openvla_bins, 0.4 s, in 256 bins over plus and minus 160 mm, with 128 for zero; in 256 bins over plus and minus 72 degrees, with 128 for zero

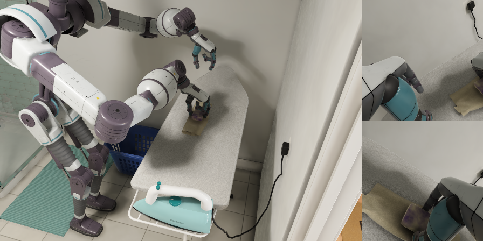R 83 -34 1488, -1 81 59, 96 17 -22, 29, tips 21 24 153, 22 91 155, 9 56 79. L 117 -275 1548, -2 81 59, -96 -17 21, 27, tips 22 -25 153, 22 -91 154, 9 -54 93. Camera 1755, 1 -81 -59

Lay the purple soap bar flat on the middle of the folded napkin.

128 133 132 128 128 128 29 128 130 127 128 126 128 128 128 128 128 128 128 128 128 128 58 128 128 128 128 128 128 128 128 128
